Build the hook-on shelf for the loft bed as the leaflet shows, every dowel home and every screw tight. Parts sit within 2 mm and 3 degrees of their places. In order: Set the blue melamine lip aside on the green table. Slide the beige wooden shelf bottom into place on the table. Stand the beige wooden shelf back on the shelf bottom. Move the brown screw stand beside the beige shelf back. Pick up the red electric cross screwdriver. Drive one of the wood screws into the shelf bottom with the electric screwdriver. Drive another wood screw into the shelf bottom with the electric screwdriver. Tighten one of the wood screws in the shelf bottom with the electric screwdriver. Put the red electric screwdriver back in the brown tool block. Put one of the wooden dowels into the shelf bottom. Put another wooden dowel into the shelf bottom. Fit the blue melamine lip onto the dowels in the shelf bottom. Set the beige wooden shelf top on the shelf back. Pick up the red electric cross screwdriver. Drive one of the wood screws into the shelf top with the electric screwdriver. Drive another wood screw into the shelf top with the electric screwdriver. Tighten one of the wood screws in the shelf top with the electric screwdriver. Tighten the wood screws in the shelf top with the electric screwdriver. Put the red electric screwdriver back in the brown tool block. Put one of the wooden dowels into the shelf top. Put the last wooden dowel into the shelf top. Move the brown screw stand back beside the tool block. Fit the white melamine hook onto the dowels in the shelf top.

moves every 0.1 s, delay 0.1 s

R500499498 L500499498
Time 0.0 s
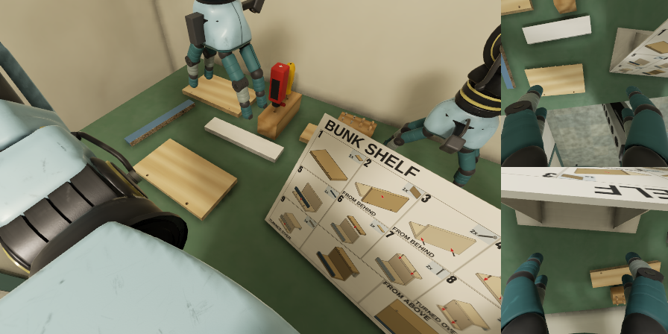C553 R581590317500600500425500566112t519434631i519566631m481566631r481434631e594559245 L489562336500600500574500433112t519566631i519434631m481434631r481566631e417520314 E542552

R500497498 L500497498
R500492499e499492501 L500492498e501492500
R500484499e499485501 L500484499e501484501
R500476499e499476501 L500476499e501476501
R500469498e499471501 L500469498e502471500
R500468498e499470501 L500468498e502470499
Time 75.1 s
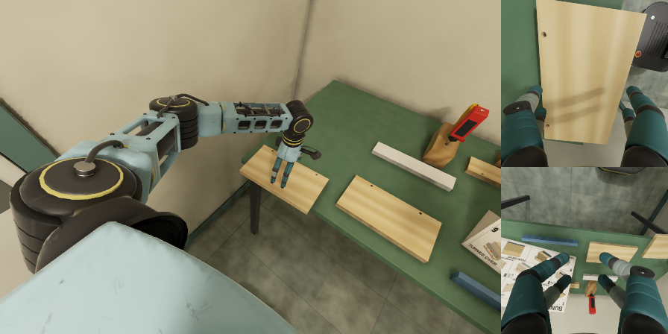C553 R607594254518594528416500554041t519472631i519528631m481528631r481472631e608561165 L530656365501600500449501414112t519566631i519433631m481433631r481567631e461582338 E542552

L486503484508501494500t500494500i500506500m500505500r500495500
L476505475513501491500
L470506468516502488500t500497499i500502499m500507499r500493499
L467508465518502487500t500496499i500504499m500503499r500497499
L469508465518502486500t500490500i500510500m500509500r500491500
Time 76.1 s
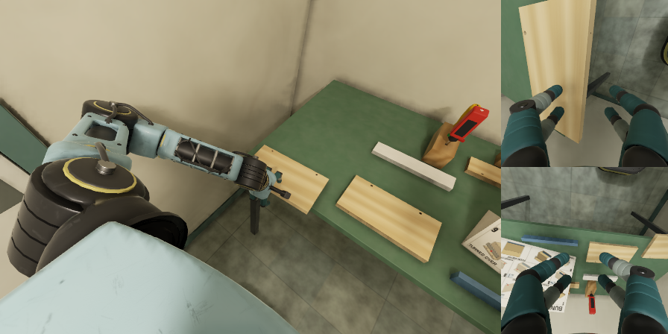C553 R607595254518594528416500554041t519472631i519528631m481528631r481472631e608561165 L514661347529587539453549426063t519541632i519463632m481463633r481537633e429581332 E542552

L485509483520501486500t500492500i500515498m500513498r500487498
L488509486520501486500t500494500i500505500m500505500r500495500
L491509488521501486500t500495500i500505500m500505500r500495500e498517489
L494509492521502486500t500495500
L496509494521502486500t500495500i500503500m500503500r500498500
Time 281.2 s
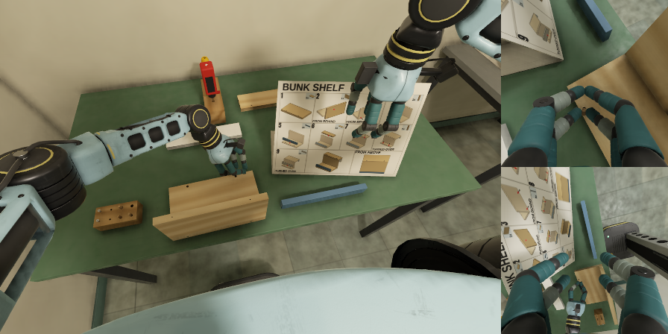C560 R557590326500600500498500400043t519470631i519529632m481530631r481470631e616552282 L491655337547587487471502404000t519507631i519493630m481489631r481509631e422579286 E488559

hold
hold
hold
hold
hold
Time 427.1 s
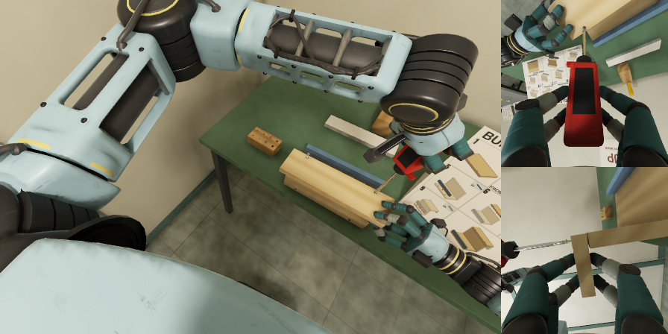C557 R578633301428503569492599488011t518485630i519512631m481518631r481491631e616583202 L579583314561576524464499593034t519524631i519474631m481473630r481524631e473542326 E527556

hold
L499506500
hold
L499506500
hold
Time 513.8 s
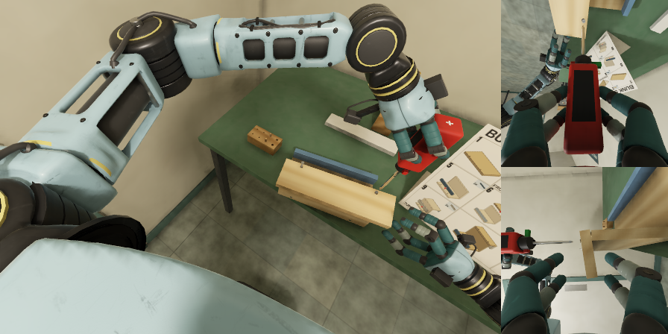C557 R587629292434501575495600495058t518463631i519537631m481538631r481463631e616578193 L577581312568569474537499593034t519524629i519473630m481472630r481523630e464554330 E527556

R509486503484493516500r500498500
R507485505483493516500t500498500i500502500m500502500r500497500
R506485506483493516500r500498500
R505485506483494516500t500498500i500502500m500503500r500498500
R505485506482494516500
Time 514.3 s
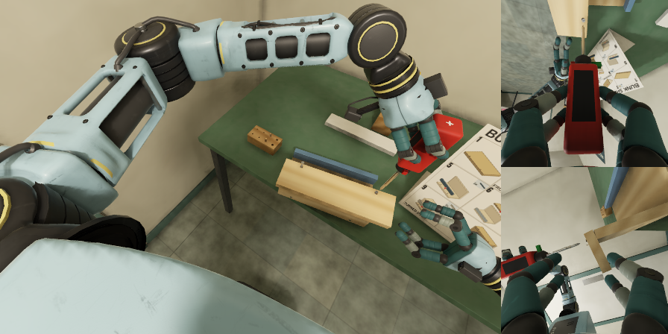C557 R591624293427501569476593473062t518460631i519539631m481539631r481461631e617576195 L577581312567569472540499592034t519524629i519473630m481472630r481523630e464554330 E527556

R505484506482494515500t500498500i500503500m500503500r500498500
R504484507482494515500r500498500
R503484507482493515500t500498500i500503500m500502500r500497500
R502485507481493514500t500498500
R502484507481493514500t500498500i500502500m500502500r500497500
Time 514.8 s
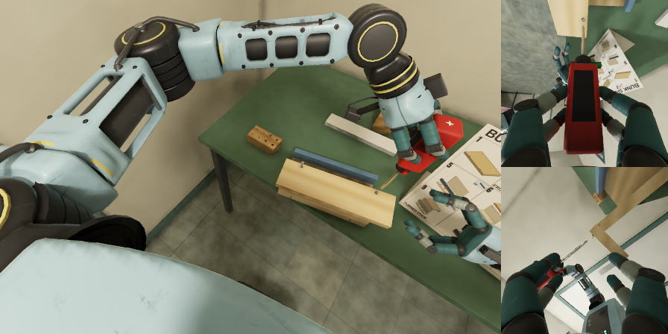C557 R593618295421501561460575448068t518458631i519542631m481542631r481458631e618576199 L577581312567569472539499592034t519524629i519473630m481472630r481523630e464554330 E527556

R501484507480494513500t500498500r500498500
R499484507480494513500t500498500i500502500m500503500r500498500
R499485508480494512500
R499485508480494512500t500498500i500503500r500498500
R498485509480494512500m500502500
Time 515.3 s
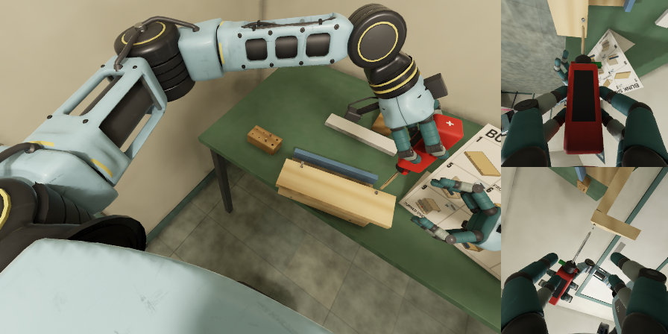C557 R593612299415501552454545424073t518455631i519545631m481545631r481455631e619576205 L577581312567569472539499592034t519524629i519473630m481472630r481523630e464554330 E527556

R497485510480494512500t500498500i500503500m500502500r500497500
R496485510480493511500t500498500r500498500e501497520
R496485510480493511500t500498500m500502500r500498500
R497486509482494509500
R497489507485496507500
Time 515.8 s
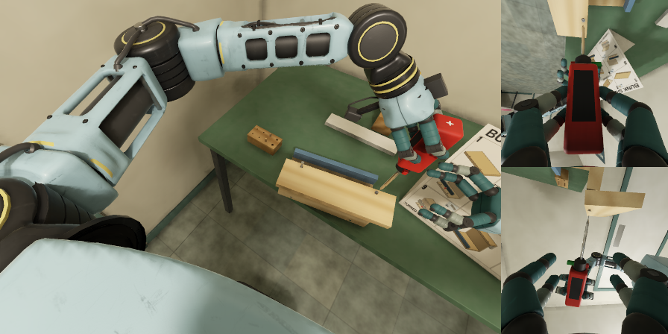C557 R593606302410501544456516412078t518453631i519547631m481547631r481453631e619575211 L577581312567569472539499592034t519524629i519473630m481472630r481523630e464554330 E527556

R497493504491498504500
R498496501496499502500
hold
hold
hold
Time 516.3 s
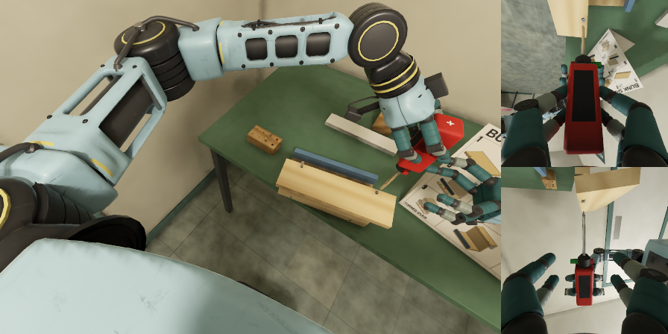C557 R593603304409500541459501409079t518452631i519548631m481548631r481452631e619574214 L577581312567569472539499592034t519524629i519473630m481472630r481523630e464554330 E527556

R493499502
R488499505
R480499509
R475499512
R472499515
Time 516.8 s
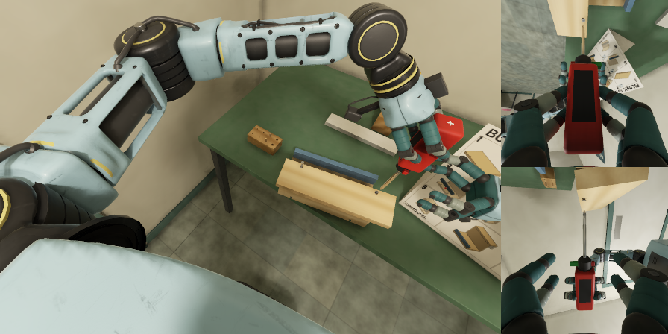C557 R589603306409500541459501409079t518452631i519548631m481548631r481452631e619574215 L577581312567569472539499592034t519524629i519473630m481472630r481523630e464554330 E527556

R473499515
R477499513
R481499510
R488499504
R492499499
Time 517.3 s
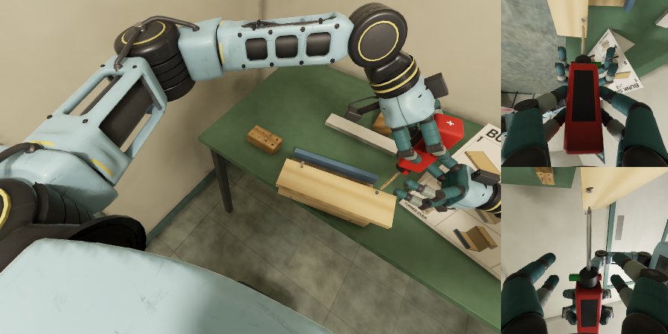C557 R580603312409500541459501409079t518452631i519548631m481548631r481452631e619576218 L578581312567569472539499592034t519524629i519473630m481472630r481523630e464554330 E527556

R495499495
R495499493
R496499493
R496499493
R496499494
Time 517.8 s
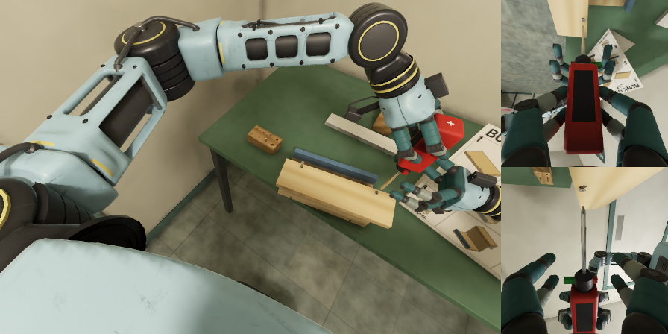C557 R578603310409500541459501409079t518452631i519548631m481548631r481452631e619576216 L578581312567569472540499592034t519524629i519473630m481472630r481523630e464554330 E527556

R495499494
R496499494
R496499494
R497499494
R496499495
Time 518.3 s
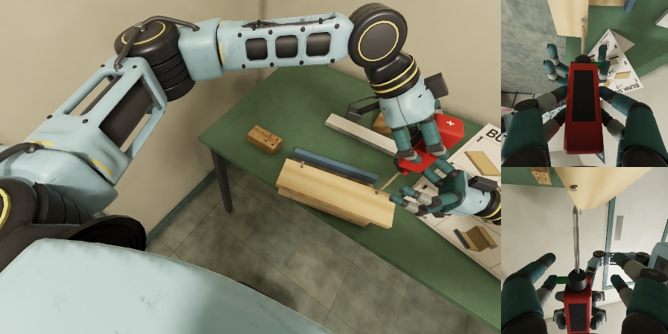C557 R577603308409500541459501409079t518452631i519548631m481548631r481451631e619575214 L577581312567569472540499592034t519524629i519473630m481472630r481523630e464554330 E527556

R496499495
Rr500503500
R498500497
Rr500506500
R499500500r500507501 L498498500501500499500
R500499502r500508501
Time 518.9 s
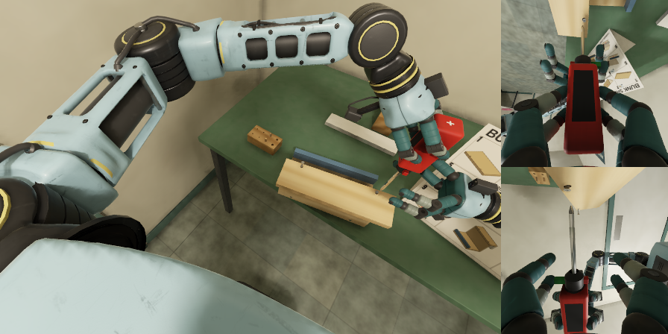C557 R576603307409500541459501409079t518452631i519548631m481548631r481448630e619575213 L577581312567569472540499592034t519524629i519473630m481472630r481523630e464554330 E527556

R501499505r500509501
R502499507
R502499507r500507500
R503499505
R508499500r500503500
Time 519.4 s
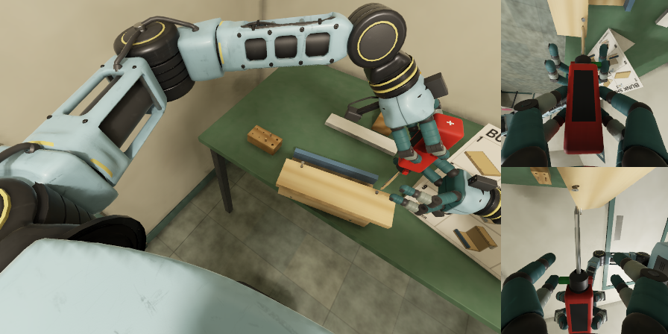C557 R577603309409500541459501409079t518452631i519548631m481548631r481454631e619576215 L577581312568568472540499592034t519524629i519473630m481472630r481523630e464554330 E527556

R515499494r500499500
R524499489r500496500
R530499485
R529499485r500497500e502495498
R524499487
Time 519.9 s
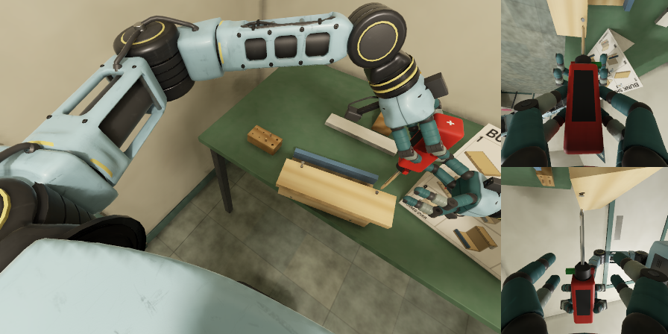C557 R585603307409500541459501409079t518452631i519548631m481548631r481454631e619575214 L577581312568568472540498592034t519524629i519473630m481472630r481523630e464554330 E527556

R514499492
hold
hold
hold
R494499502
